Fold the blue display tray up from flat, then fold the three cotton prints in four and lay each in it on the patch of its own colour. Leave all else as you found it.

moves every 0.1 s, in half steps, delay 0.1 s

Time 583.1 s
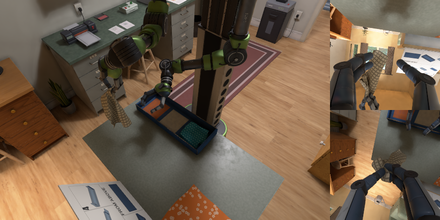C550 R437639399476597511589526462000t500493646i512507648m488506648e481611473 L468688412429533438569512428052t500535646i512466647m488466647e573641455

L487510500518496540500
L487510500520496538500
L486510502517498538500
L486512502518498537500
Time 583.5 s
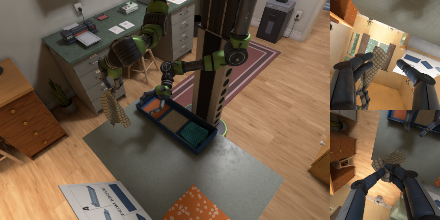C550 R437639398476597511589526462000t500493646i512507648m488506648e481611473 L466689412425525439566532432052t500535646i512466647m488466647e574641455

L486512502517498538500
L487510500520498538500
L487510500520498538500
L486510502520496538500
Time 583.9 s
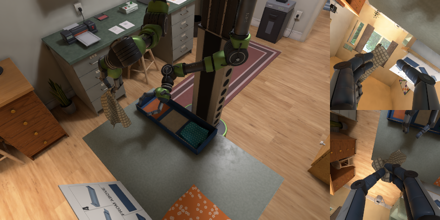C550 R437639398476597511589526462000t500493646i512507648m488506648e481611473 L464690411421514440558552437052t500535646i512466647m488466647e574641455

L486510502517496538500
L484512500517496538500
L484512500517498538500
L484512500520498538500
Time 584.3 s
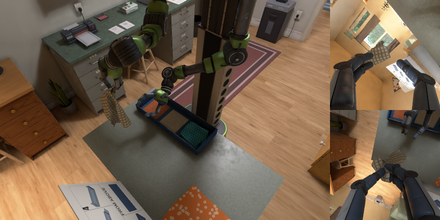C550 R437639399476597511589526462000t500493646i512507648m488506648e481611473 L461691411421503439546569444052t500535646i512466647m488466647e572641456

L484510503520498538500
L486510502520498538500
L486510502518498537500
L484510500517498538500
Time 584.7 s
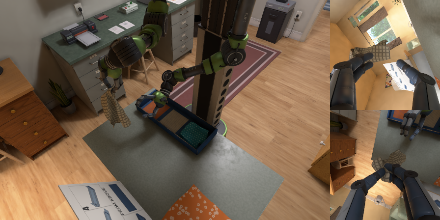C550 R437639398476597511589526462000t500493646i512507648m488506648e481611473 L459692411422493438530583452052t500535646i512466647m488466647e570641456

L483512501518498537500
L483512501518498540500
L484512503520498538500
L486512502520496538500
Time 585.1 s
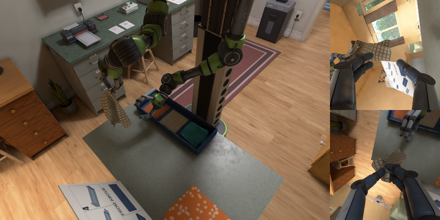C550 R437639398476597511589526462000t500493646i512507648m488506648e481611473 L456693410426481435509592463052t500535646i512466647m488466647e566641456

L483510501518496537500
L483510501518498537500
L483510501517498538500
L484510500518498540500
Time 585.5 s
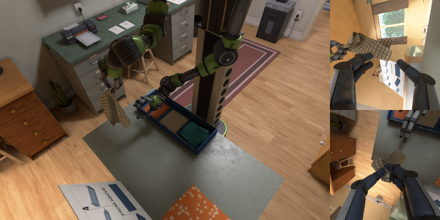C550 R437639399476597511589526462000t500493646i512507648m488506648e481611473 L454694410431474432493595471052t500535646i512466647m488466647e560641456

L483510501518498540500
L483510501520498538500
L483510501520498538500
L484510503518498537500
